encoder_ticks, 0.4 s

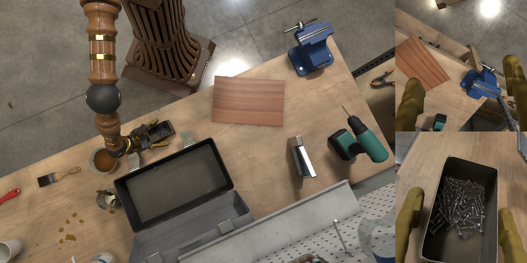R joints 70 68 11 63 58 -67 15, 269 -548 21, 52 57 -64, 74 -67 0, 90. L joints 147 -8 41 88 -18 -62 48, 430 -24 422, 0 0 -100, 0 100 0, 100. Torso joints 607. Camera 460 -612 1208, -4 10 -99, 93 36 0
2847,2820,2168,2767,2709,1284,2215,90,3722,1956,2517,3048,1838,1337,2594,100,607

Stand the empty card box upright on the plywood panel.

2851,2820,2165,2769,2706,1288,2209,74,3722,1956,2516,3048,1838,1337,2593,100,607
